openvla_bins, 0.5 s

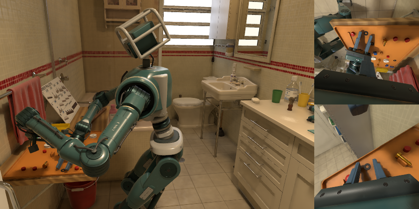R -423 281 980, -22 78 -59, -97 -9 24, 36. L -441 173 927, 5 61 79, -99 -5 11, 0. Base. Camera 590, 2 -95 -30

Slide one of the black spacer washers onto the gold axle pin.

127 131 128 128 128 128 39 128 128 128 128 128 128 0 128 128 128
